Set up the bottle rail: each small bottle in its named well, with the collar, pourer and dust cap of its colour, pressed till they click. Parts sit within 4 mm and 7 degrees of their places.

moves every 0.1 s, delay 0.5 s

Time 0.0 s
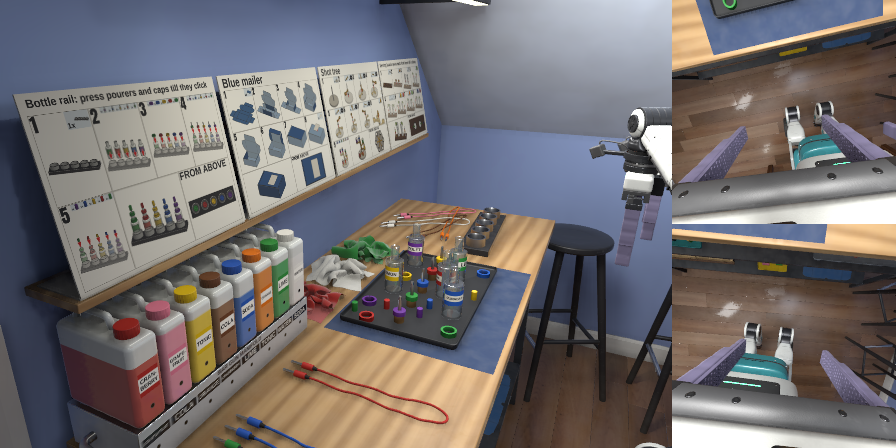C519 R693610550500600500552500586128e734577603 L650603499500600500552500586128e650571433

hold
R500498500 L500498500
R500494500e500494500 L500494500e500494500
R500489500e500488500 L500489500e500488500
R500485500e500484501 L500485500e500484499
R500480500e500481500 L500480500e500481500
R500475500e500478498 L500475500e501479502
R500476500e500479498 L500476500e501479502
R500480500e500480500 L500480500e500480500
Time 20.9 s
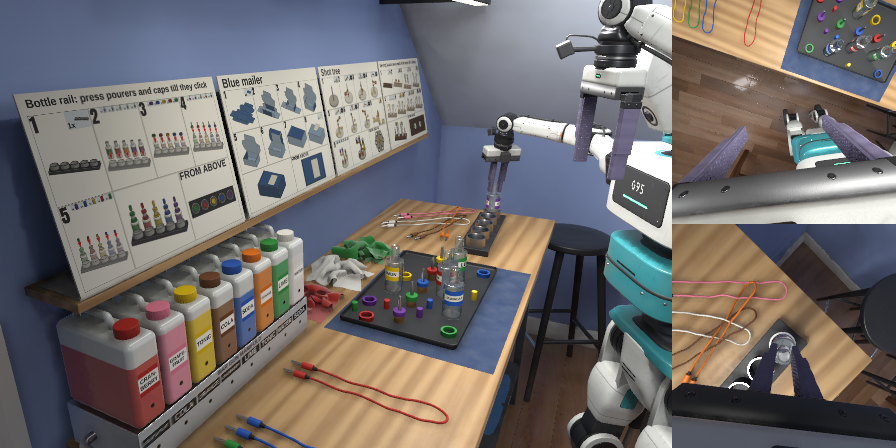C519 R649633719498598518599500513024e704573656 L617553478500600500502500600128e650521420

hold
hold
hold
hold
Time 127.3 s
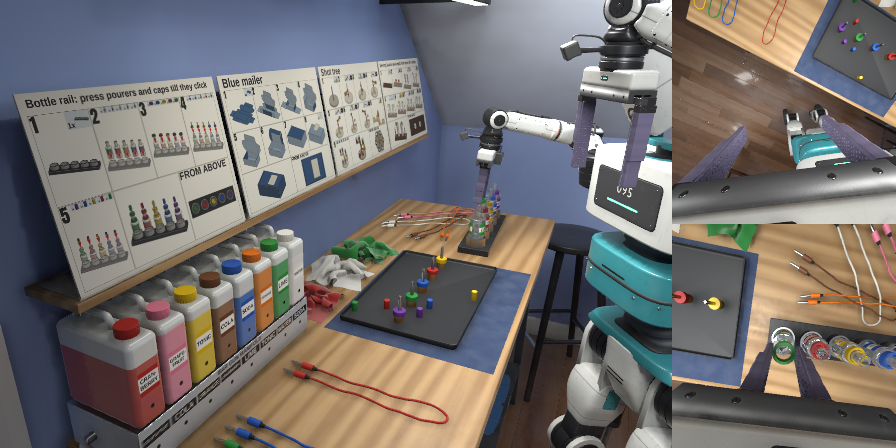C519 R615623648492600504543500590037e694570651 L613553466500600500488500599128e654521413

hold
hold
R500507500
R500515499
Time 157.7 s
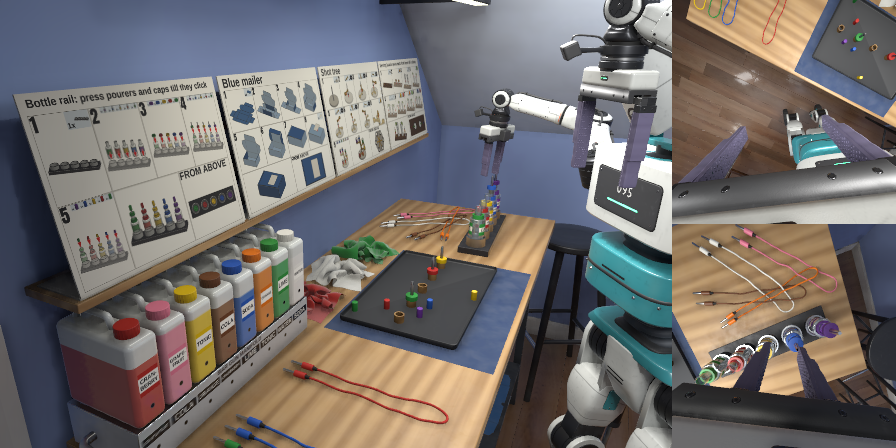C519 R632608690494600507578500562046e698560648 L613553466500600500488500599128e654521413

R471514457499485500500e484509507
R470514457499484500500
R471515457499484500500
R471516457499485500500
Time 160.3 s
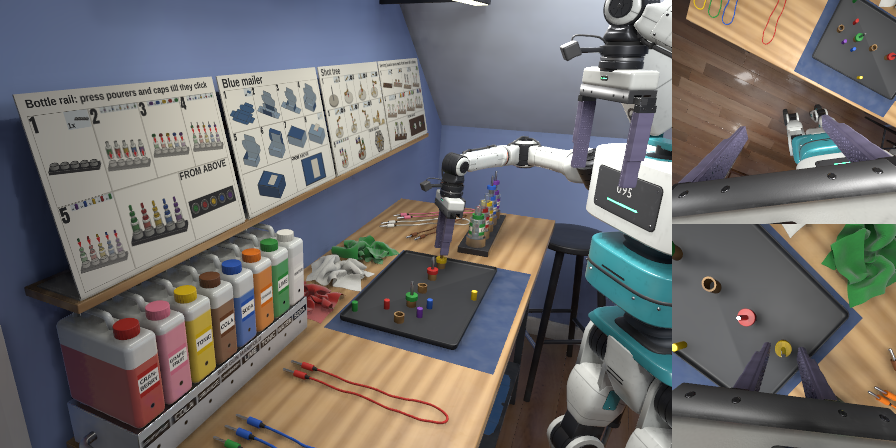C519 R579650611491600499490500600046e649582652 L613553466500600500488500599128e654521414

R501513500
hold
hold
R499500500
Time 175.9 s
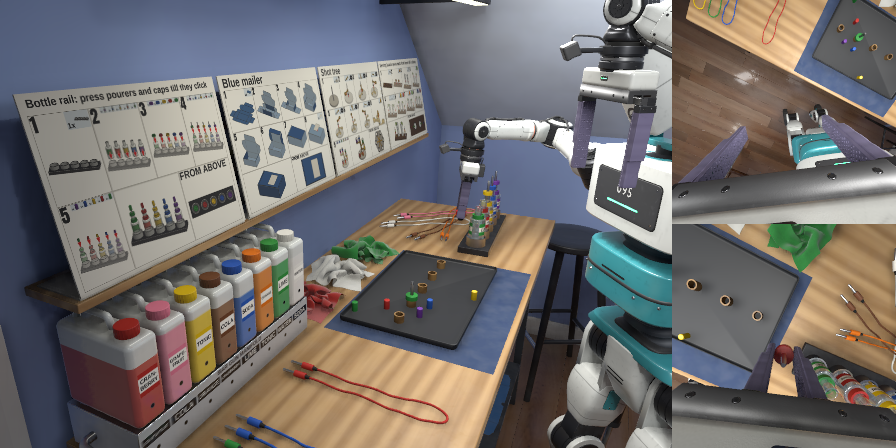C519 R599625633491600502524501597030e676564653 L613553466500600500488500599128e654521413

R528494540500514500500
R525506536501513500500
R516513523501509500500
R507515510
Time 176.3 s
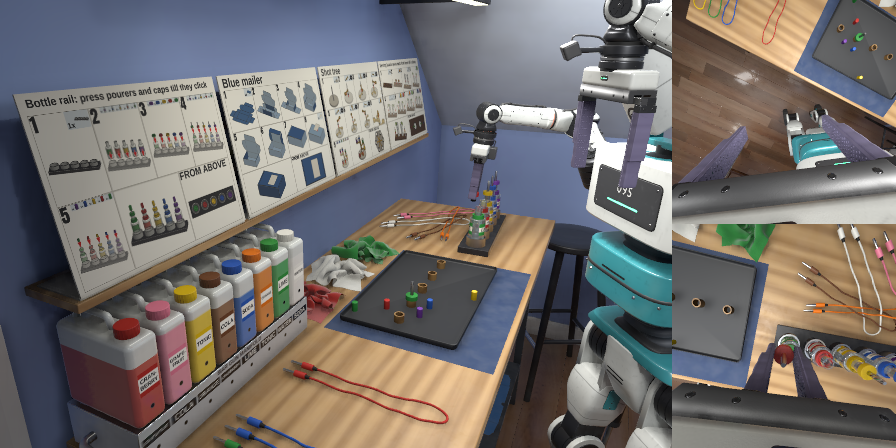C519 R613615650492600504545500589030e692558649 L613553466500600500488500599128e654521413

R502511503
R500505501
hold
hold
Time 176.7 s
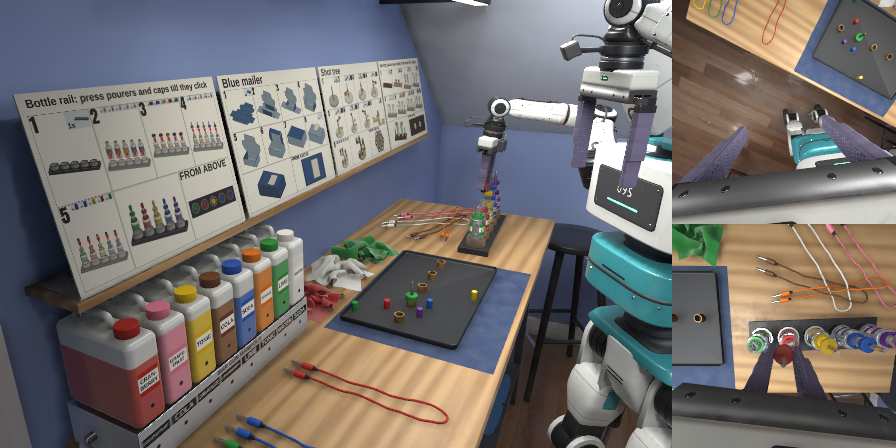C519 R623616665492600505561501580030e701556645 L613553466500600500488500599128e654521413

R500506500
R500511499
R501512499
R500511500
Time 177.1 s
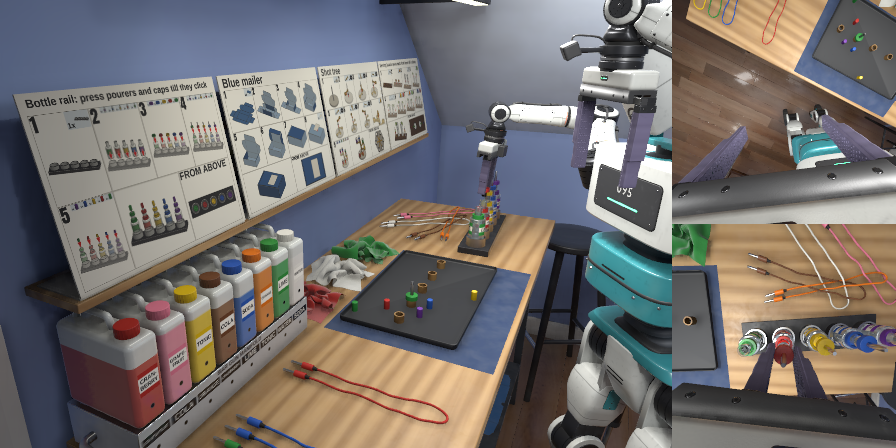C519 R623619666493600505561500579030e701557645 L613553466500600500488500599128e654521413

R500507501
hold
hold
hold
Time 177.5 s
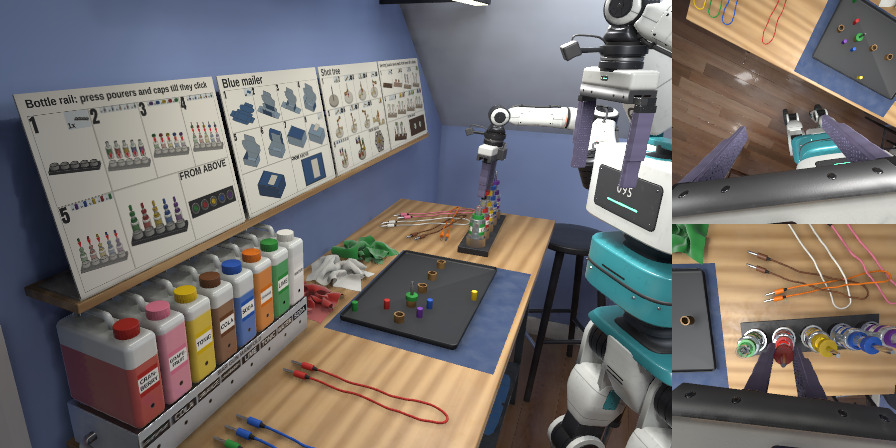C519 R624623666493600505561500579030e701557645 L613553466500600500488500599128e654521413

R500506499
R500511499e500504501
R499512500e498505502
R500512500
R500513500
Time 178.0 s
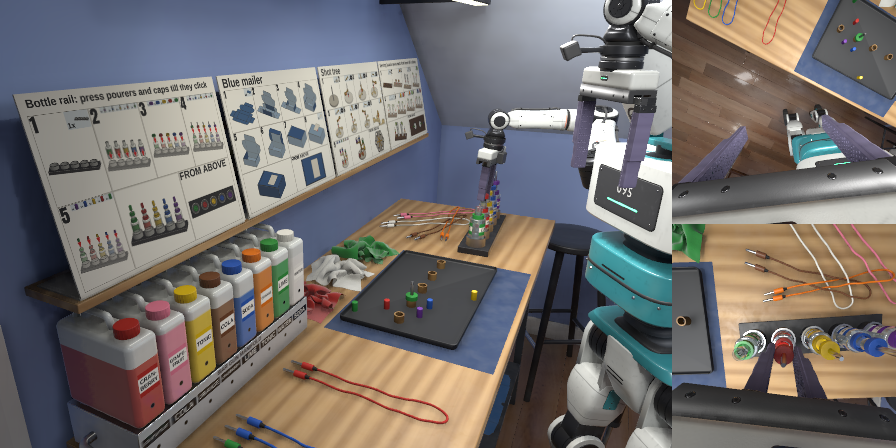C519 R623625666493600505561500579030e701557645 L613553466500600500488500599128e654521413

R500512500
R500507500
R500502500
R500497500
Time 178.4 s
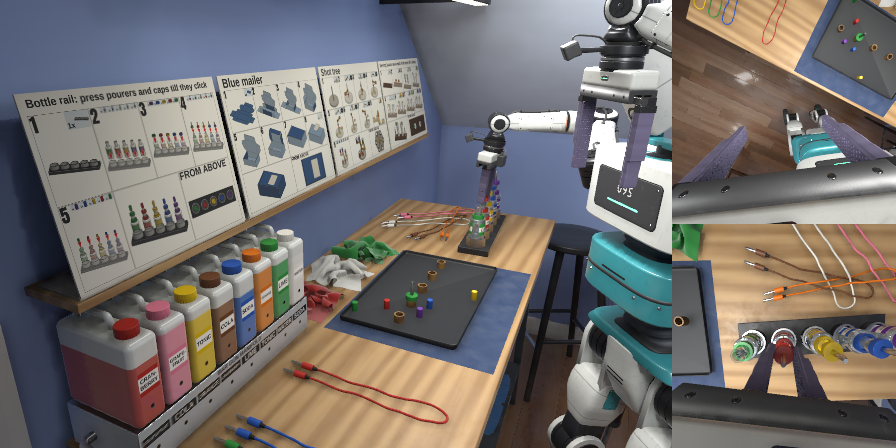C519 R623627666492600505561500579030e701558646 L613553466500600500488500599128e654521413

R501493500
R500492500
hold
hold
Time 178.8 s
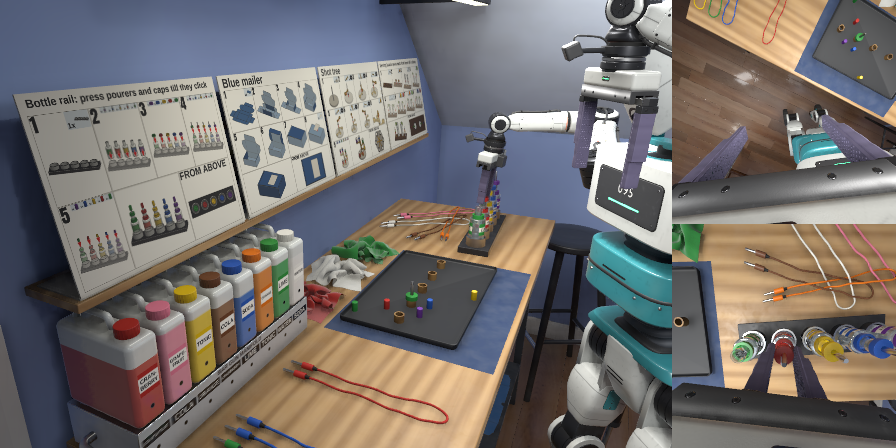C519 R623627666492600506561501579030e702558645 L613553466500600500488500599128e654521413

R500499500
hold
hold
R500505500
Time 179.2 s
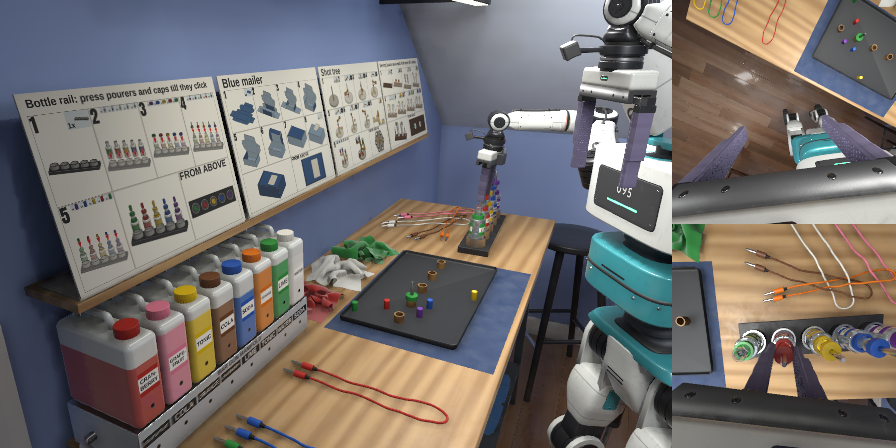C519 R623625666492600505561500579030e701558646 L613553466500600500488500599128e654521413

R500510500500500500516
R500507499
hold
hold
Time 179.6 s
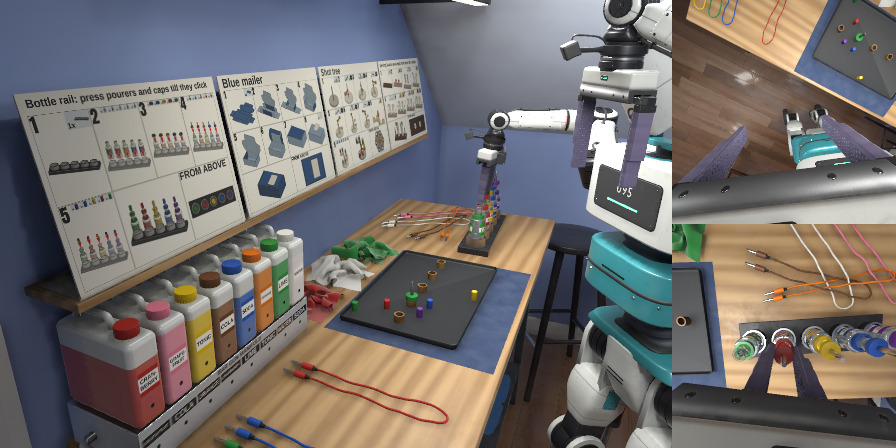C519 R623625666493600505561500579030e701558646 L613553466500600500488500599128e654521413

hold
hold
hold
hold
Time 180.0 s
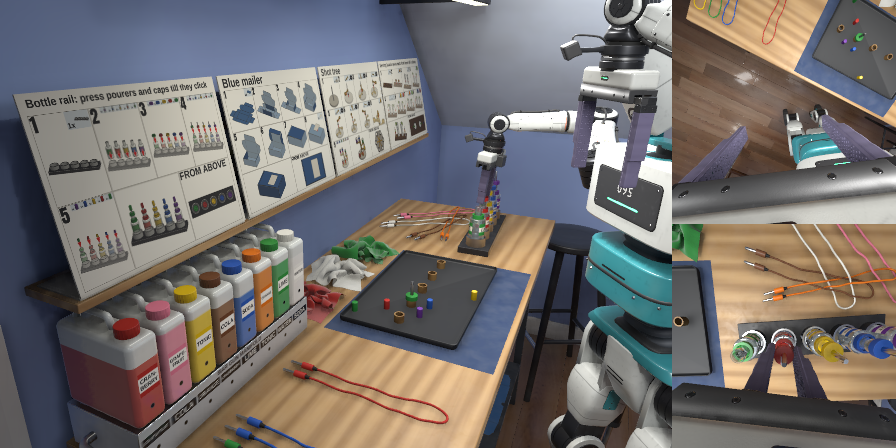C519 R623628666492600505561500579046e701558646 L613553466500600500488500599128e654521413

R500492501
R500481500
R497469495500499500500
R492462489500497500500
R484463478500494499500
R478471467500491499500e478501509
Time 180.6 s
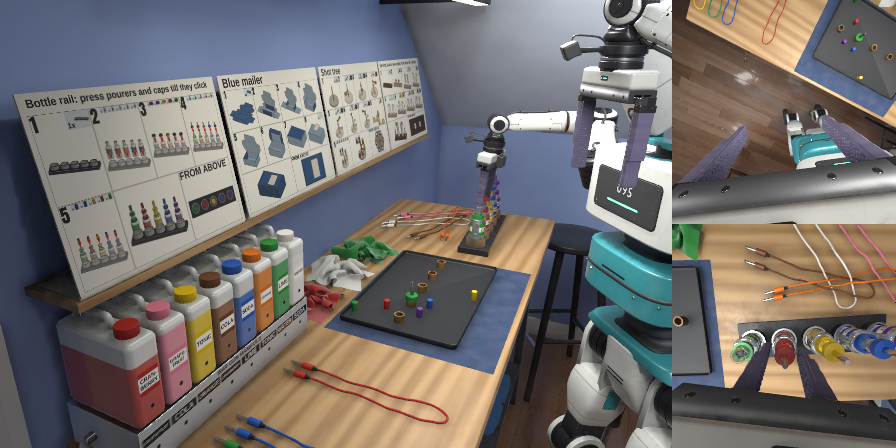C519 R623626666493600505561500579046e701558646 L613553466500600500488500599128e654521413

R473485460500488500500e474506511
R471498457499487500500
R471507457499487500500
R472513457500487500500
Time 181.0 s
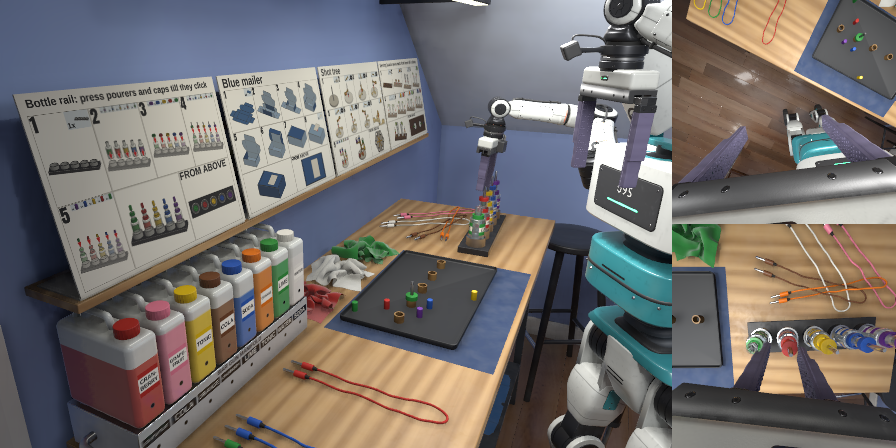C519 R620611661492600505557500582046e698556646 L613553466500600500488500599128e654521413

R472515457500487500500
R472516457499487500500
R472516457499487501500
R472516457499487501500
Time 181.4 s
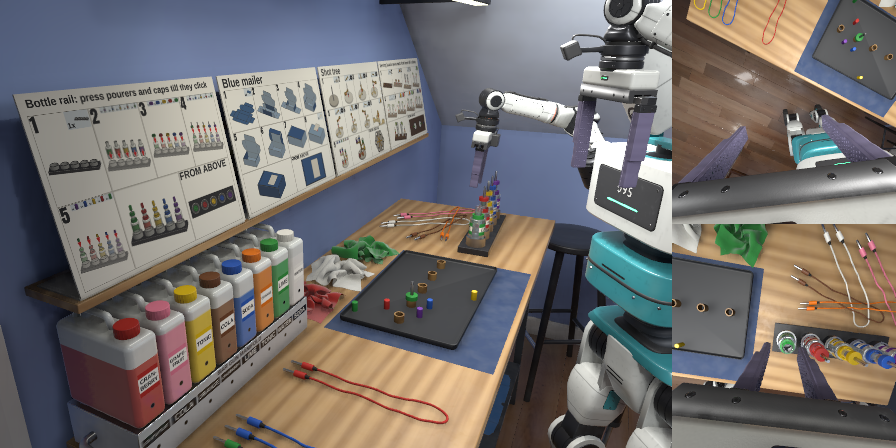C519 R607608642492600504540500592046e685559651 L613553466500600500488500599128e654521413

R471516457499487500500
R470516457500488500500
R470515457500488501500e446532480
R470515456500487501500e454517479
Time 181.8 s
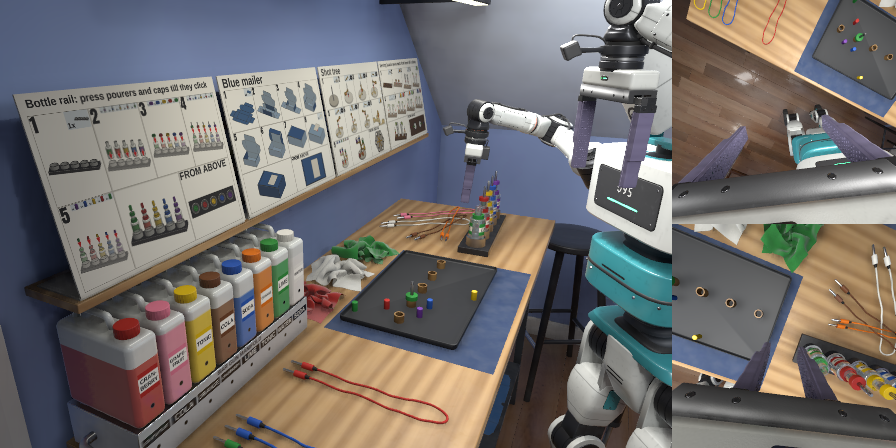C519 R595615623492600502521500598046e665568654 L613553466500600500488500599128e654521413

R471514455500487500500e458506478
R471514455499487500500e462499477
R472515456499487501500e466500476
R474516458500488501500e468505474
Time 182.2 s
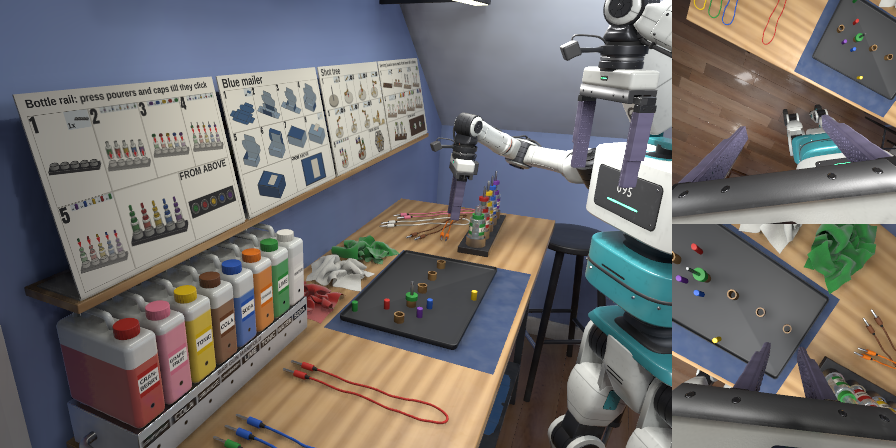C519 R581623601491600500499500600046e640585648 L613553466500600500488500599128e654521413

R475516458500488501500
R474517457499487501500
R474517457499487501500
R474518459499488501500
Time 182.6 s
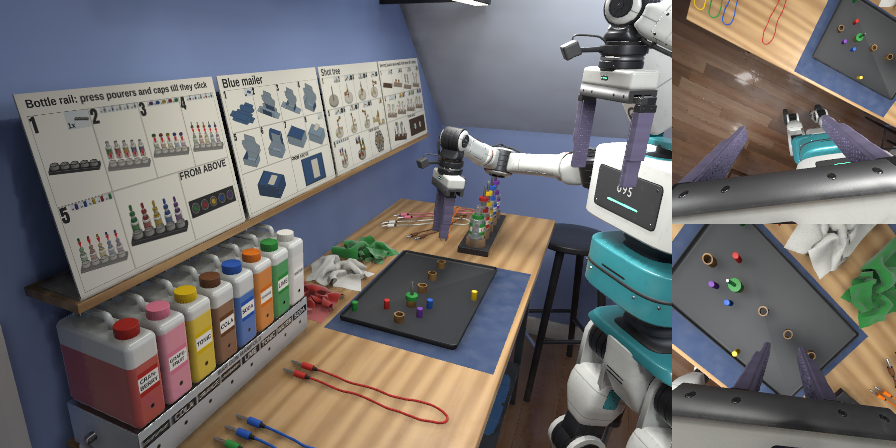C519 R568630582492600499479500598046e622587637 L613553466500600500488500599128e654521413

R476523464499490501500
R480528470500491501500
R487525482500494501500
R494518493
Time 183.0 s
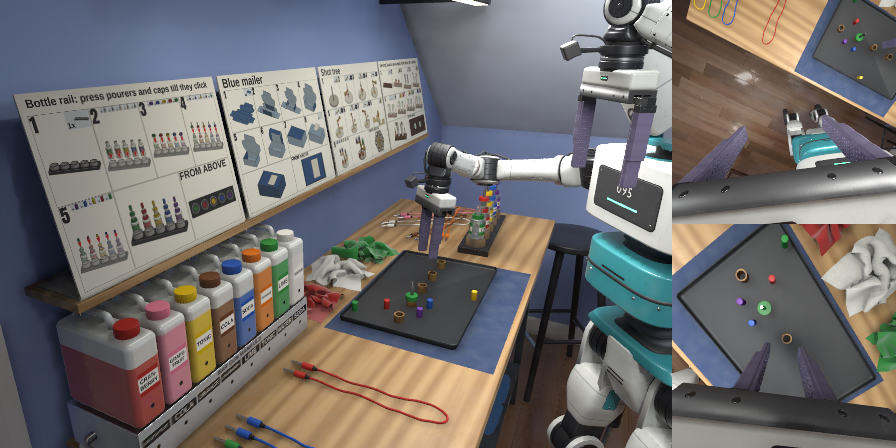C519 R558636565492600497463500593046e608591622 L613553466500600500488500599128e654521414

R498511499
R499506500499500500500
hold
R500500500
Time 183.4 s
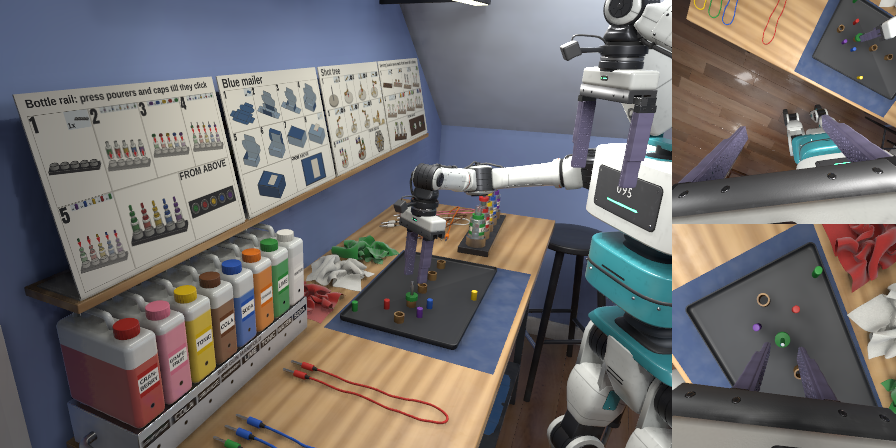C519 R549647551492600496451500587046e602595610 L613553466500600500488500599128e654521414

hold
hold
R500505500
R500511500
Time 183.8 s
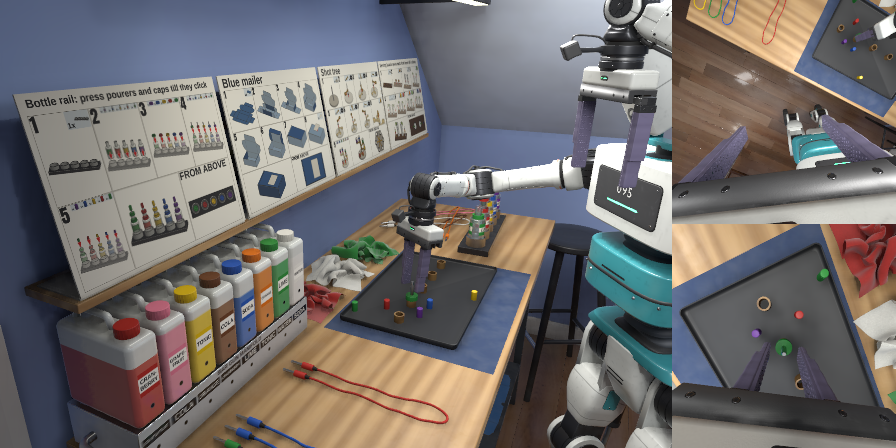C519 R549650551492600495451500587046e602596610 L613553466500600500488500599128e654521414

R500516501
R499518501
R499516500
R500512499
hold
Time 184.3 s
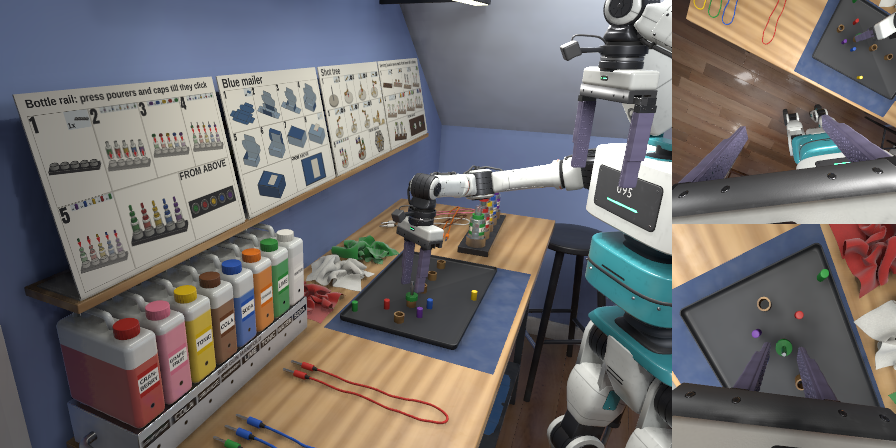C519 R549651551492600495451500587046e603597610 L613553466500600500488500599128e654521413

hold
R499500500500500500475
hold
R500500500
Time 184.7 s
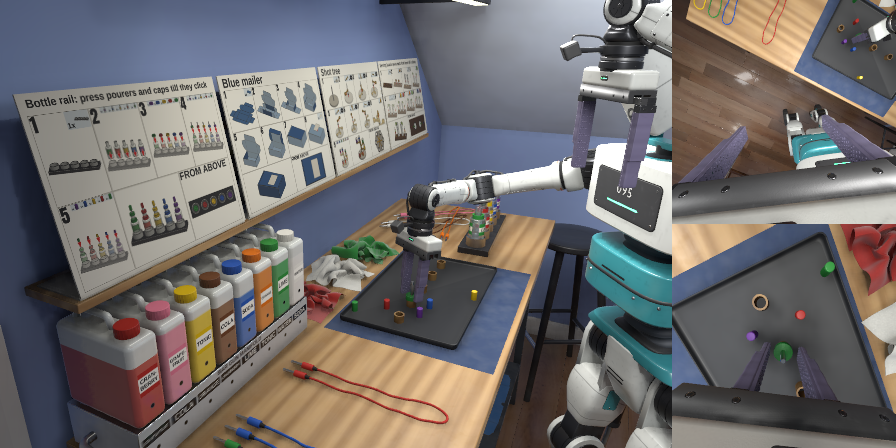C519 R549658551493600495451500587046e604600610 L613553466500600500488500599128e654521413

hold
hold
hold
R500499500
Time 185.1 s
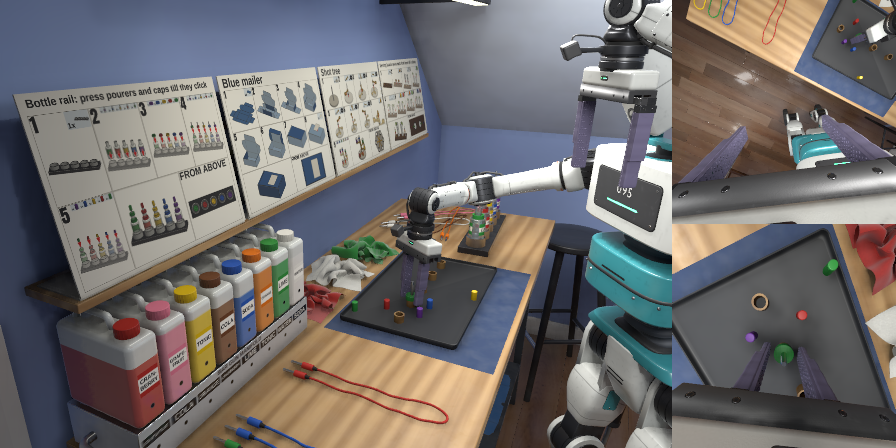C519 R549659551493600495451500587040e603600610 L613553466500600500488500599128e654521413

R500494500
R500488500e498492501
R500481500e497489501
R500478500e497489500
R500481500
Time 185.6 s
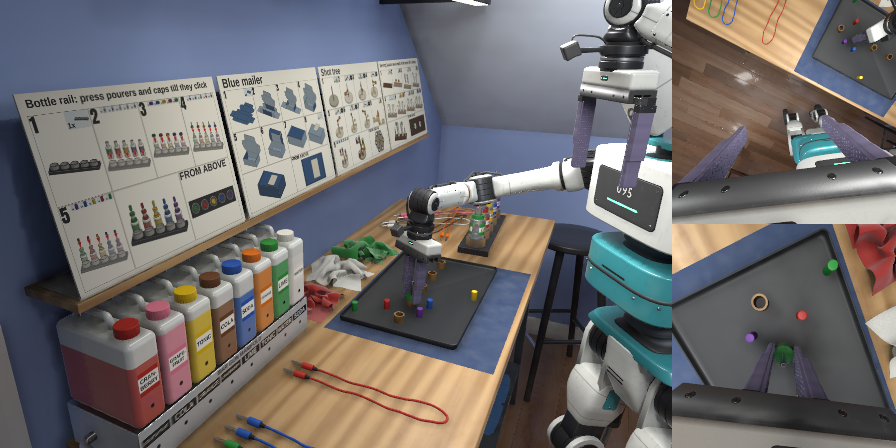C519 R549659551493600495451500587030e604600610 L613553466500600500488500599128e654521413

R500487499
R500493499
hold
hold
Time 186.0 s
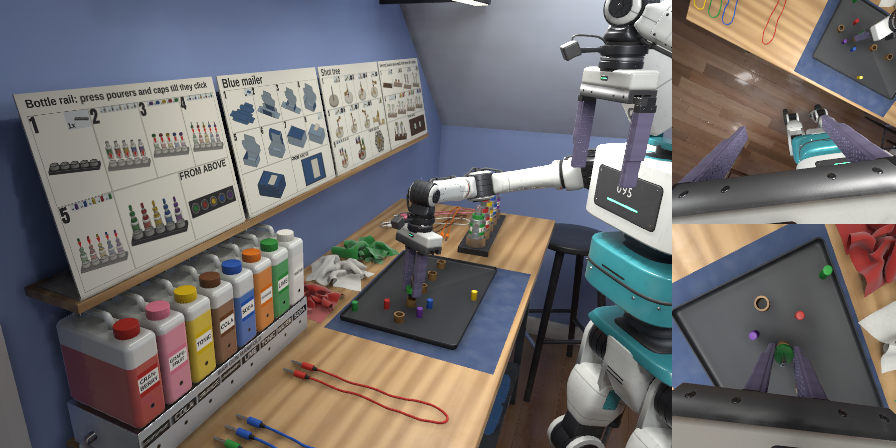C519 R549651551492600495451500587030e602596610 L613553466500600500488500599128e654521413

R504498507500502500500
R509495516500504500500
R515491527500507500500
R521489536500509500500
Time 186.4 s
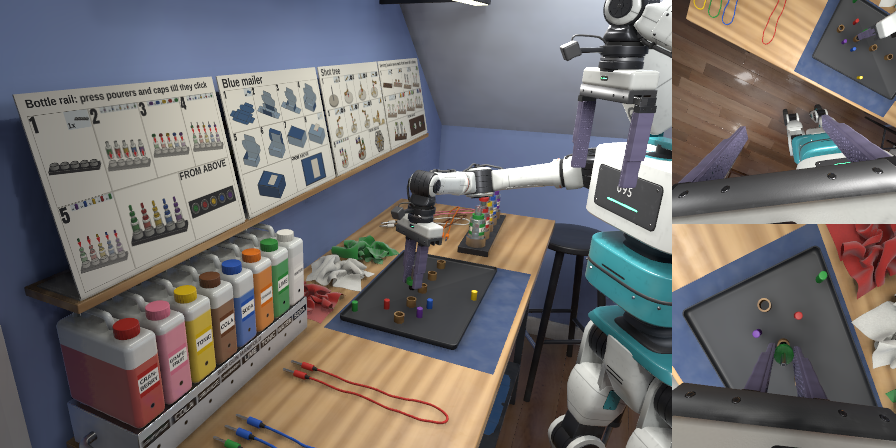C519 R549648551493600495451500587030e602595610 L613553466500600500488500599128e654521413

R524487540500510499500
R526486542500512499500
R527485543500512499500
R527485544500512499500
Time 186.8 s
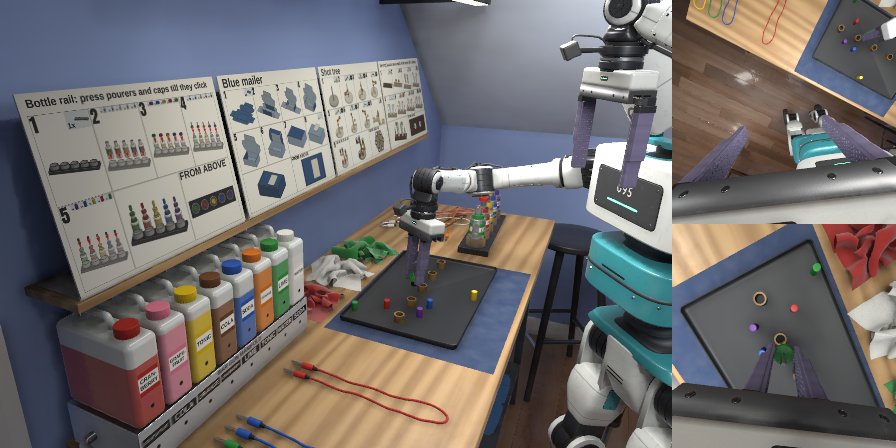C519 R552646558492600496456500590030e605594616 L613553466500600500488500599128e654521413

R527486543500512499500
R526487543501511499500
R526487543501511499500
R527487543500512499500
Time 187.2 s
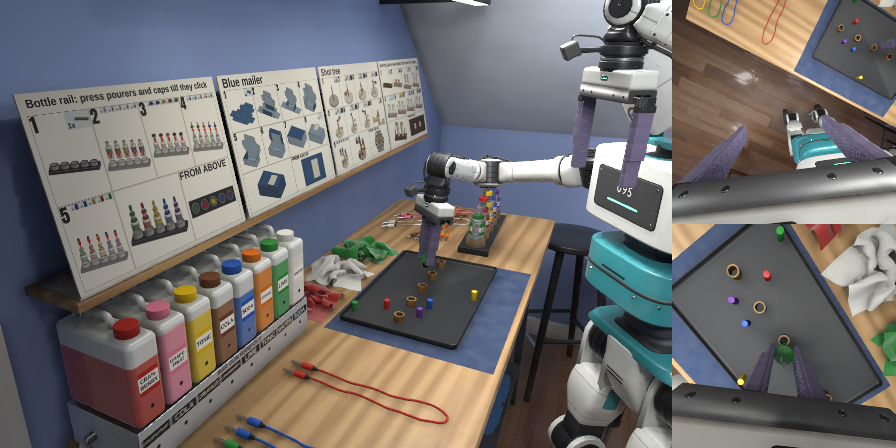C519 R564639577491600497472500596030e618592633 L613553466500600500488500599128e654521413

R528486543500512499500
R529486544500512499500
R529486543500512499500
R529486542500512499500
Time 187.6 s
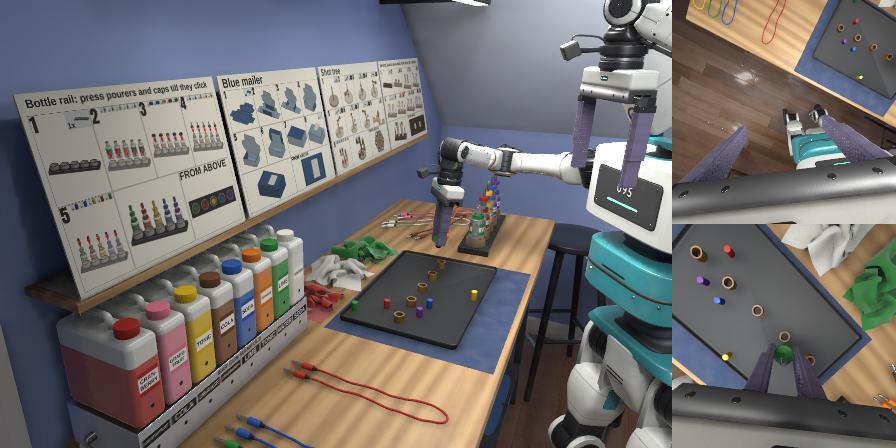C519 R577633598490600499492500600030e635585646 L613553466500600500488500599128e654521413

R529485542500512500500e548482504
R529484542500512500500e546485500
R530485540500511499500
R532487538501511499500
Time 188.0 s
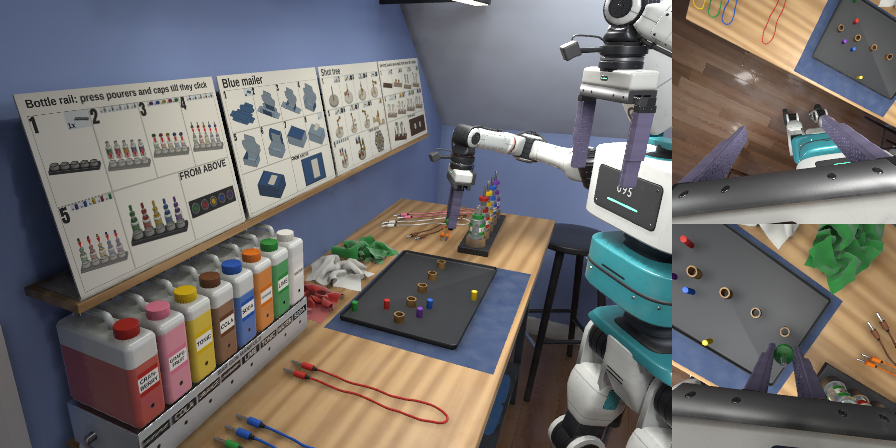C519 R588627615491600501509500600030e656575653 L613553466500600500488500599128e654521413

R532490535501511500500
R530494532500510500500
R522501523500507499500
R512506512501504499500
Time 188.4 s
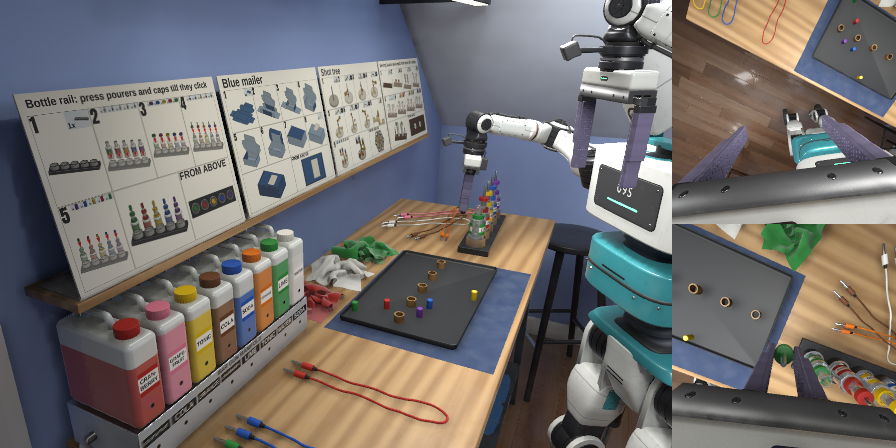C519 R601620634491600501527501596030e677567654 L613553466500600500488500599128e654521413

R505506505501502499500
hold
hold
hold
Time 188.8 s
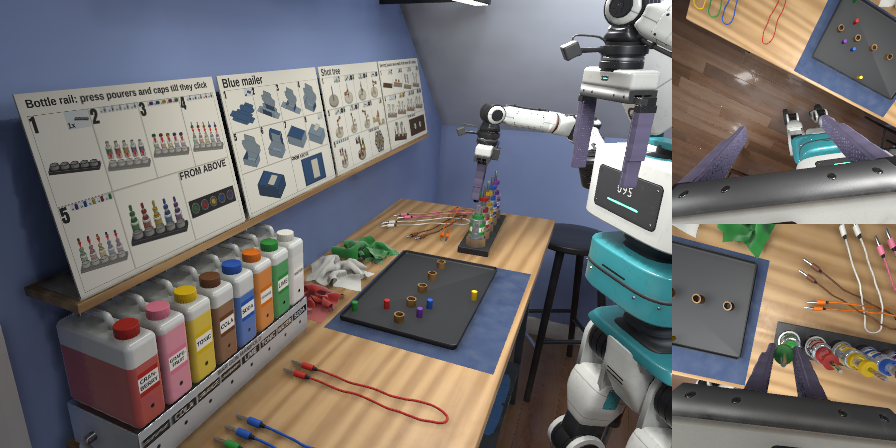C519 R614618647491600503540501591030e693563650 L613553466500600500488500599128e654521413

R501506500
R501511499
R500511500500500501500
R500510501
R500506500
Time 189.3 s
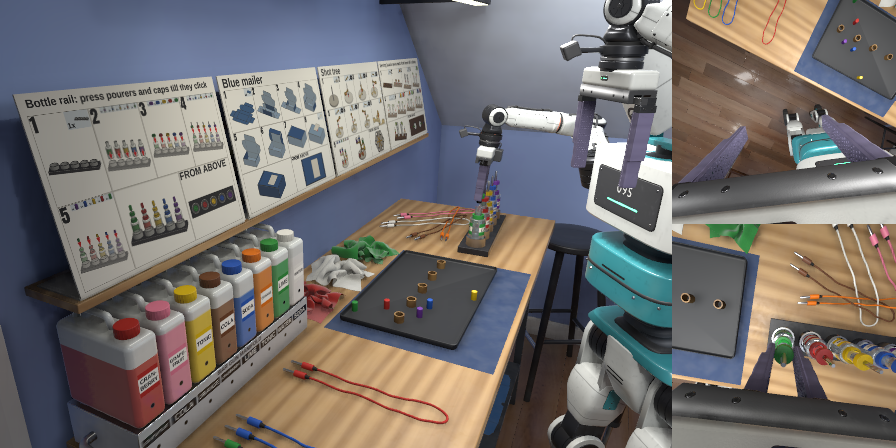C519 R615619649492600504542500591030e694562649 L613553466500600500488500599128e654521413

hold
hold
R500505500
R500510500
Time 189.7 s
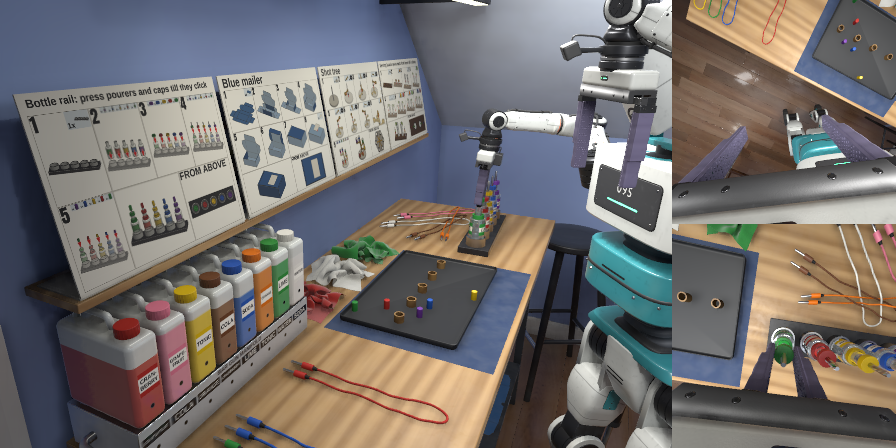C519 R615624649492600504542500591030e695562649 L613553466500600500488500599128e654521413

R501512499e500503500
R501512499e502503500
R501512499e500501500
Re499500500
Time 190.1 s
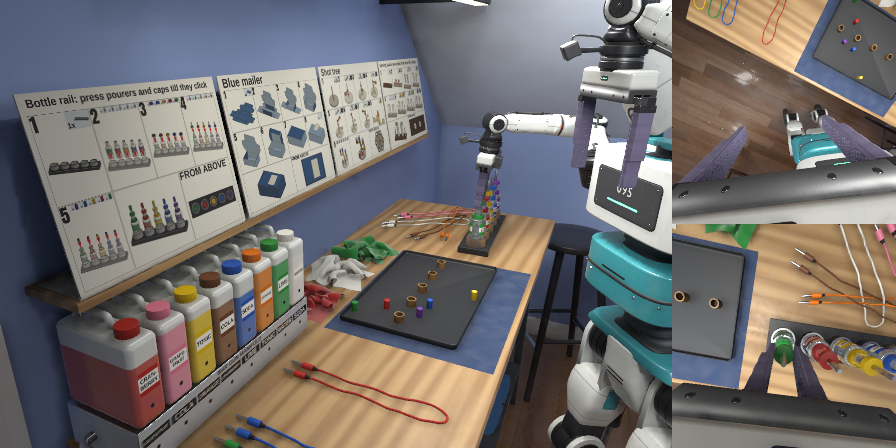C519 R615625649492600504542500591030e695562649 L613553466500600500488500599128e654521413

R501507500
R501501500
R500496500
R500491500
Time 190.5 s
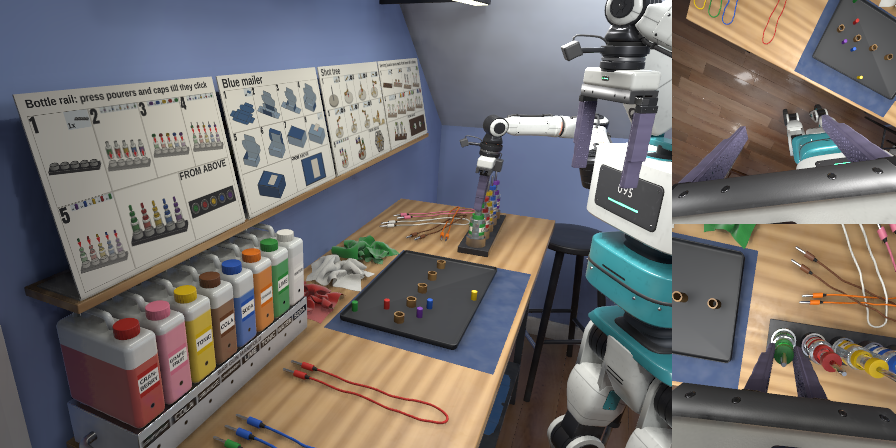C519 R615627648490599504542500591030e696563649 L613553465500600500488500599128e654521413

R500492500
R500496500
hold
hold
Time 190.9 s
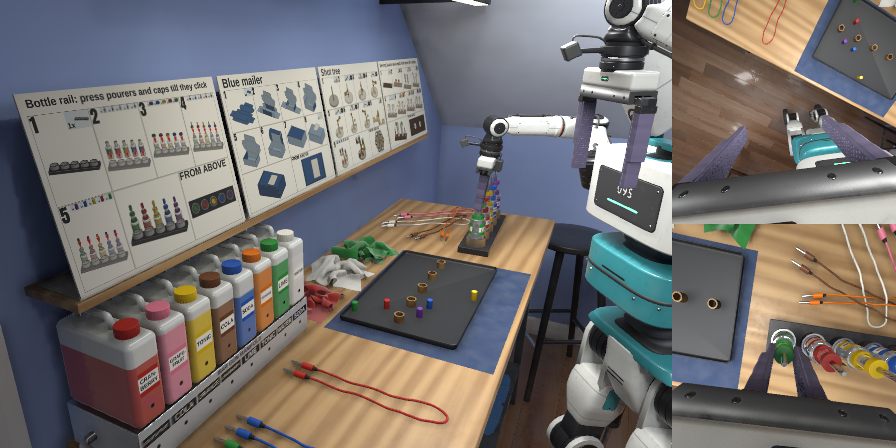C519 R615627648491600504542500591030e696563649 L613553466500600500488500599128e654521414

hold
R500505500
R501509499500500500516
R501506499
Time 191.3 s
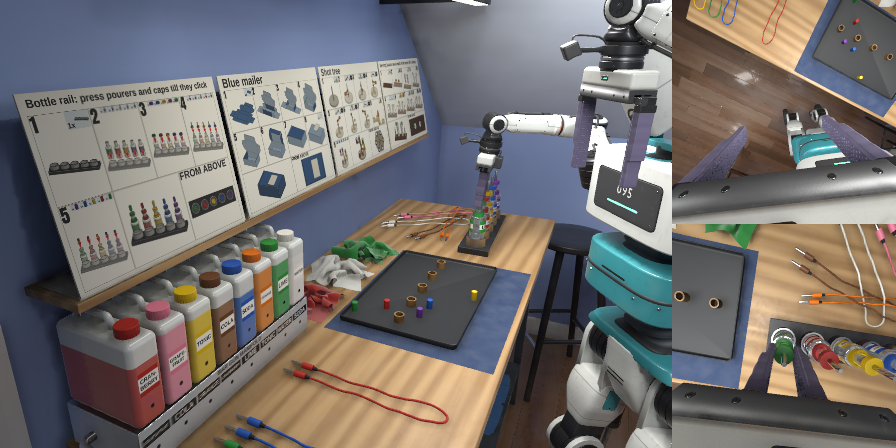C519 R615625649492600504542500591030e695563649 L613553466500600500488500599128e654521414

hold
R500501500
hold
hold
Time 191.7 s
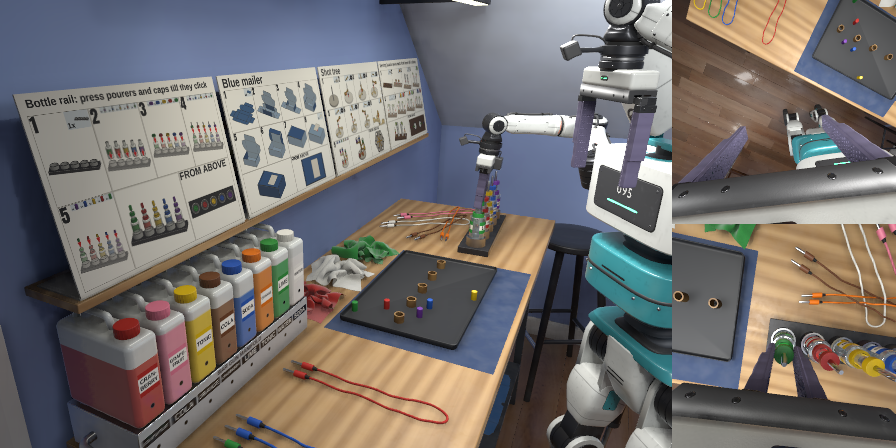C519 R615627648492600504542500591030e696563649 L613553466500600500488500599128e654521414

hold
hold
R500492500500500500486
R500482500
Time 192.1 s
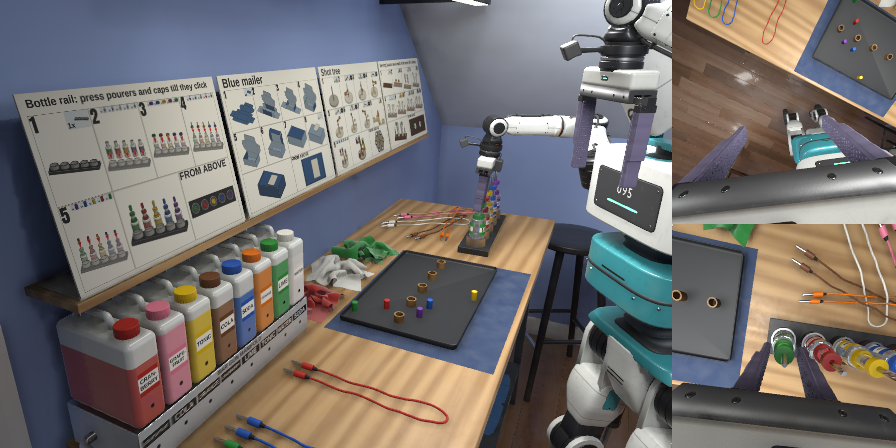C519 R615627648492600504542500591046e696563649 L613553466500600500488500599128e654521414

R498470497e493503503
R494462492500498500500
R483465483500494500500
R473475474500491499500e461501510
R467492468500490499500e456503509
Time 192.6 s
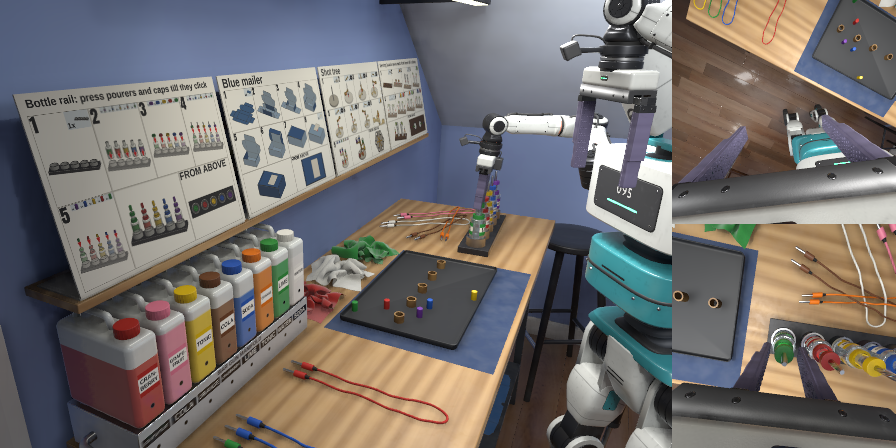C519 R615623648492600504542500591038e696562649 L613553466500600500488500599128e654521414

R465506464500489500500
R467514462500488500500
R471517462499488500500
R473517460499488500500
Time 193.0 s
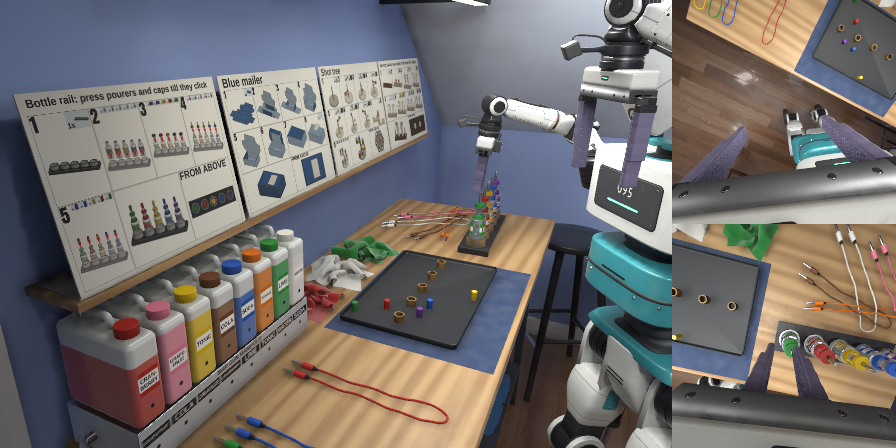C519 R608609641491600503535500594032e684564652 L613553466500600500488500599128e654521414

R474516458500488501500
R475516457500489501500
R476515457500489500500e455523486
R476515457500488500500
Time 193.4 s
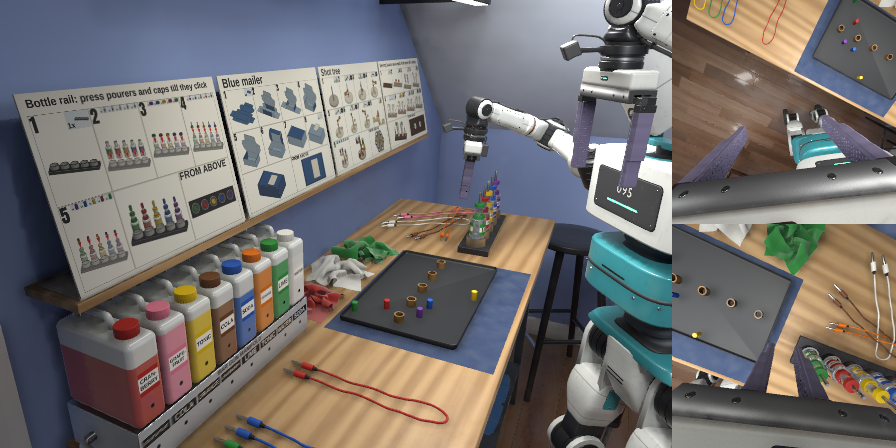C519 R594614625492600502518500598032e664571654 L613553466500600500488500599128e654521413

R477516456500488501500e459515479
R478517455499488500500e465509480
R478515454499488500500e466503478
R479515454500488501500e467501476
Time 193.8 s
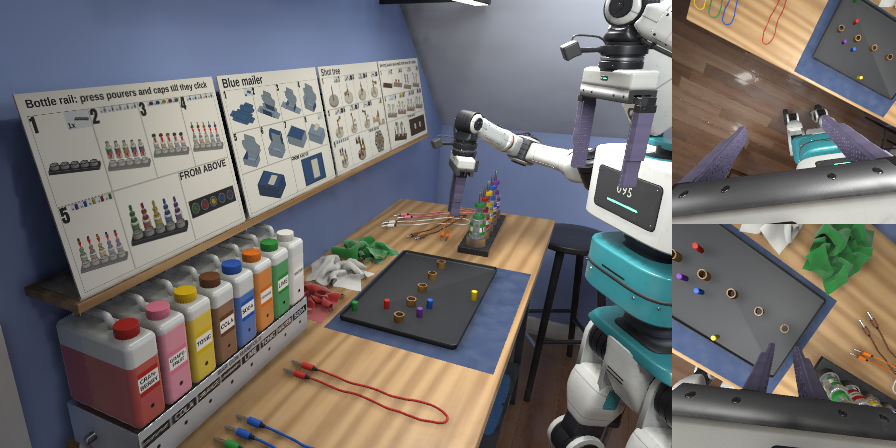C519 R583621606492600500500500600032e642582649 L613553466500600500488500599128e654521413

R480516454500488501500e468505473
R481516454499489501500
R481516455499489501500
R480517455500488501500
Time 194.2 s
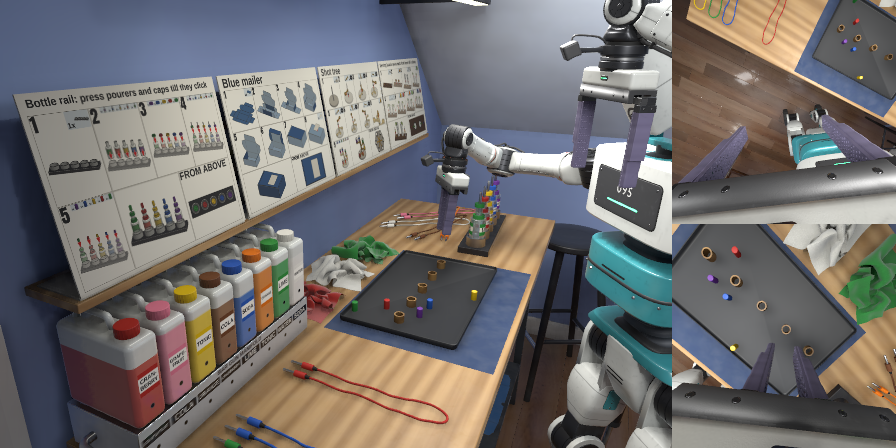C519 R573628586492600498481500598032e625587639 L613553466500600500488500599128e654521413

R479518455500488501500
R480518456499489500500
R482519457499489500500
R483524463499490501500
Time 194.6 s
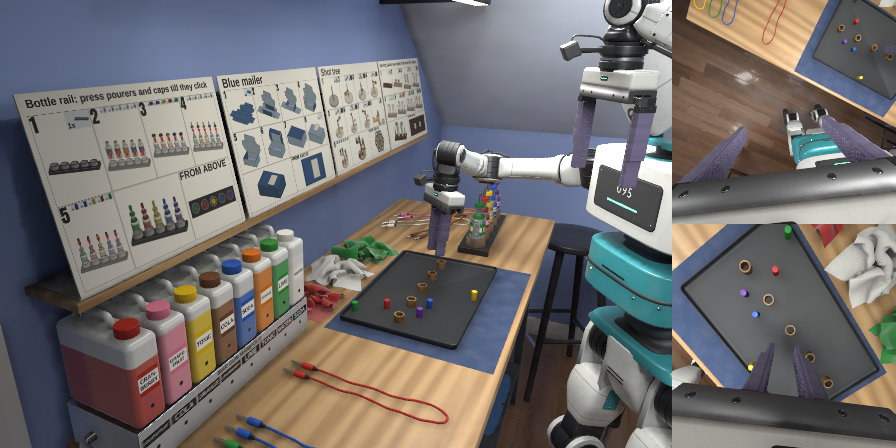C519 R565635565492600497464500593032e611590626 L613553466500600500488500599128e654521414

R485527471500492501500
R491524483500495501500
R496518494
R499510500499500501500
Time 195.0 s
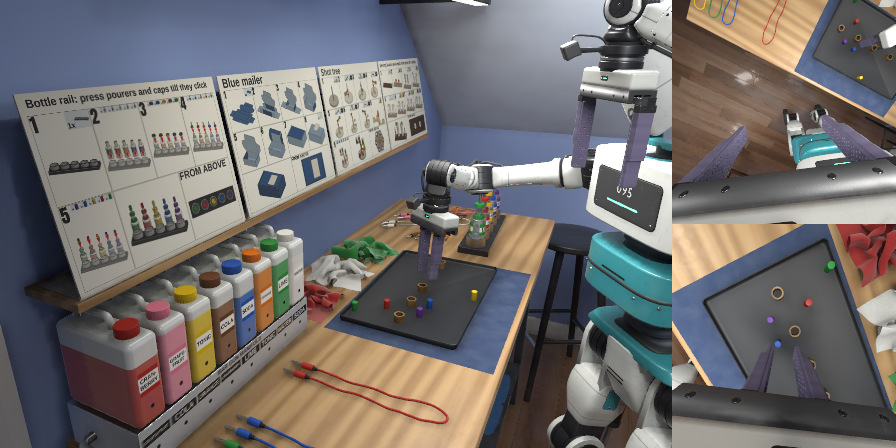C519 R556643545494600496448500585032e601594608 L613553466500600500488500599128e654521414

R500504500
hold
hold
hold
